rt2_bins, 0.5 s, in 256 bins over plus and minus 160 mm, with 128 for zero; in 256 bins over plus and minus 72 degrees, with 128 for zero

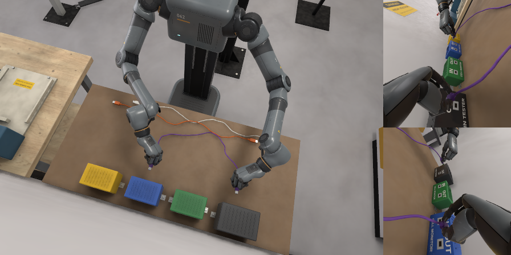R 711 3 107, 56 1 -83, 35 90 24, 2, tips 12 33 122, 24 58 124, 6 45 63, -14 43 56. L 692 384 115, 56 4 -83, -43 87 -25, 2, tips 14 -33 122, 25 -58 124, 6 -45 64, -14 -43 56. Base. Camera 883 188 1085, -36 -7 -93, -31 95 5

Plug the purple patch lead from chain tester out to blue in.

0 132 148 127 128 127 136 255 129 124 130 129 132 130 128 128 128 128 128 128 133 132 127 128 127 121 254 128 138 133 129 119 133 128 128 127 128 128 128 128 128 128
